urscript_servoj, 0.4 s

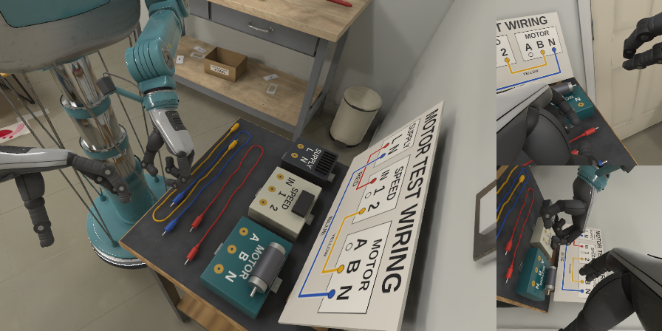R joints 21 53 -49 107 34 -17 -29, 477 -199 213, 68 -1 -73, 28 93 25, 96, tips 15 -12 123, 21 106 124, 4 106 125. L joints 19 2 -46 84 -4 -50 72, 461 -66 144, 9 -54 -84, -99 -15 0, 15, tips 17 -24 106, 18 -65 107, 6 -44 74. Torso joints 535. Base. Camera 764 -210 579, -38 51 -77, 75 66 7
servoj([0.3598, 0.9190, -0.8507, 1.8683, 0.6021, -0.3034, -0.5006]) # right
rq_move(0) # right
set_thumb([0.015, -0.012, 0.123]) # right
set_index([0.021, 0.106, 0.124]) # right
set_middle([0.004, 0.106, 0.125]) # right
servoj([0.3335, 0.0420, -0.8099, 1.4652, -0.0619, -0.8685, 1.2605]) # left
rq_move(215) # left
set_thumb([0.017, -0.024, 0.106]) # left
set_index([0.018, -0.065, 0.107]) # left
set_middle([0.006, -0.044, 0.074]) # left
set_torso([0.535])
set_base([0.000, 0.000, 0.0000])

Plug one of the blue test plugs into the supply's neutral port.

servoj([0.9054, 1.0081, -1.6110, 1.6177, 0.8048, 0.1757, -0.6564]) # right
servoj([0.3144, -0.0208, -0.8076, 1.3679, -0.1245, -0.7773, 1.3058]) # left
rq_move(230) # left
set_thumb([0.018, -0.028, 0.106]) # left
set_index([0.017, -0.065, 0.107]) # left
set_middle([0.006, -0.043, 0.075]) # left
